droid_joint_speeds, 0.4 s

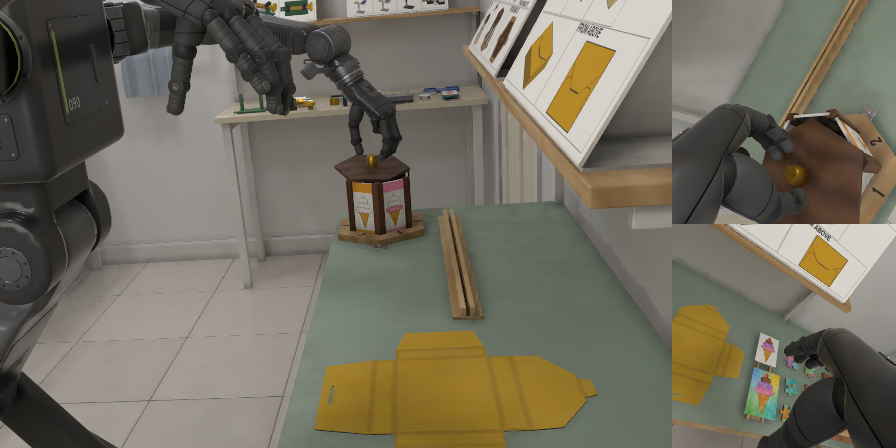R joints 82 77 -46 132 -103 102 -118, 359 -330 1163, 0 0 -100, 97 -26 0, 96, tips 15 -12 123, 21 106 124, 4 106 125, -13 107 122, -28 104 102. L joints 94 76 -105 101 84 -48 0, 460 393 942, -8 13 -99, -89 44 14, 38, tips 15 -21 125, 24 -73 125, 7 -73 126, -9 -40 66, -21 -39 59. Torso joints 335. Camera 522 -1020 1259, -10 95 -31, 99 7 -9

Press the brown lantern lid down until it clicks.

[0.00, 0.00, 0.00, 0.00, 0.00, 0.00, 0.00, 0.00, 0.000, 0.000, 0.000, 0.000, 0.000, 0.000, 0.000, 0.000, 0.000, 0.000, 0.000, 0.000, 0.000, 0.000, 0.000, -0.06, 0.00, -0.02, -0.02, -0.03, 0.08, 0.00, 0.61, 0.000, 0.000, 0.000, 0.000, 0.000, 0.000, 0.000, 0.000, 0.000, 0.000, 0.000, 0.000, 0.000, 0.000, 0.000, 0.000]
